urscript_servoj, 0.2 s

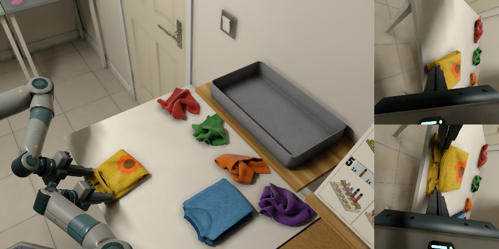R joints 87 33 -108 142 -152 90 17, 540 -95 32, 70 12 -71, 70 9 71, 2. L joints 82 20 -103 139 33 -108 31, 522 49 32, 71 -1 -70, 70 9 71, 3. Torso joints 580. Base. Camera 439 -799 1115, 37 58 -73, 84 -54 0
servoj([1.5218, 0.5731, -1.8924, 2.4769, -2.6447, 1.5787, 0.2974]) # right
rq_move(251) # right
servoj([1.4285, 0.3513, -1.7919, 2.4294, 0.5692, -1.8775, 0.5339]) # left
rq_move(250) # left
set_torso([0.580])
set_base([0.000, 0.000, 0.0000])

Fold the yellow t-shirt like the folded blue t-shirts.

servoj([1.5268, 0.5767, -1.8890, 2.4790, -2.6331, 1.5719, 0.2930]) # right
rq_move(255) # right
servoj([1.4314, 0.3524, -1.7830, 2.4309, 0.5861, -1.8744, 0.5343]) # left
rq_move(255) # left
set_base([0.000, 0.000, -0.0001])
